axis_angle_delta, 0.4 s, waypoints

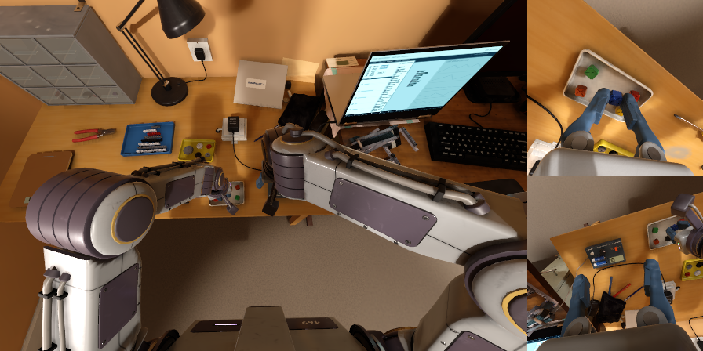R 366 -38 875, 0 0 -100, 0 100 0, 72. L 388 133 689, 0 -1 -100, -34 94 -1, 14. Base. Camera 216 -1 1312, 36 -1 -93, -2 -100 0

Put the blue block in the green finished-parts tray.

right position: 0.0 0.0 0.0
left position: -1.8 4.5 16.3; rotation: 0.02 0.02 -1.00 12.1; gripper: 0.5
